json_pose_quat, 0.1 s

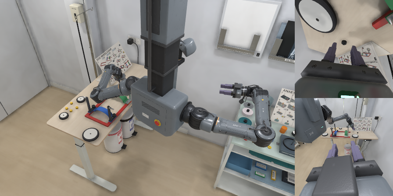R 396 -223 1305, -31 94 -14, 93 33 17, 44. L 317 678 991, 48 26 -84, -57 82 -8, 46. Base. Camera -800 -580 2228, 57 49 -66, 64 -77 -1
{"right": {"position": [0.396, -0.223, 1.305], "rotation": [0.495, -0.391, -0.648, -0.427], "gripper": 0.044}, "left": {"position": [0.317, 0.678, 0.991], "rotation": [0.281, -0.295, 0.912, 0.050], "gripper": 0.046}, "base": [0.000, 0.000, 0.000]}

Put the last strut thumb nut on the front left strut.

{"right": {"position": [0.396, -0.224, 1.304]}, "left": {"position": [0.360, 0.708, 0.980], "rotation": [0.249, -0.273, 0.928, 0.054], "gripper": 0.049}, "base": [0.000, 0.000, 0.001]}
